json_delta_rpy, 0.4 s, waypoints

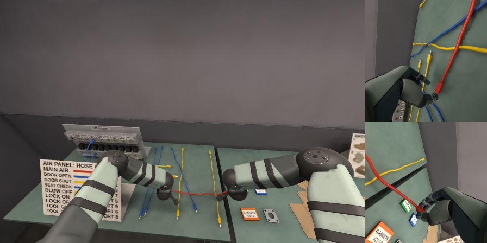R 485 -237 959, 0 -45 -89, 100 1 0, 9, tips 12 28 105, 20 49 106, 5 50 105, -8 36 47. L 503 166 856, 6 41 -91, -99 15 0, 15, tips 13 -20 104, 13 -59 106, 5 -36 62, -9 -34 55. Base. Camera 144 9 1595, 81 9 -58, 11 -99 0

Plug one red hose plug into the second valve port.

{"right": {"position": {"x": 0.0, "y": 0.2, "z": 0.1}, "grip": 0.00, "thumb": {"thumb_x": 2.5, "thumb_y": 11.9, "thumb_z": -3.7}, "index": {"index_x": -1.4, "index_y": -7.7, "index_z": -2.7}, "middle": {"middle_x": -0.5, "middle_y": -3.7, "middle_z": -1.5}, "ring": {"ring_x": 0.0, "ring_y": 0.0, "ring_z": -0.1}}, "left": {"position": {"x": -0.7, "y": -0.4, "z": -23.9}, "rotation": {"roll": -0.8, "pitch": -1.9, "yaw": 0.5}, "grip": 0.18, "thumb": {"thumb_x": -0.6, "thumb_y": 0.1, "thumb_z": 0.1}, "index": {"index_x": -0.2, "index_y": -0.3, "index_z": -0.1}, "middle": {"middle_x": 0.0, "middle_y": -0.2, "middle_z": -0.1}, "ring": {"ring_x": 0.0, "ring_y": 0.1, "ring_z": -0.3}}, "base": {"forward": 0.0, "left": 0.2, "turn_left": 0.0}}
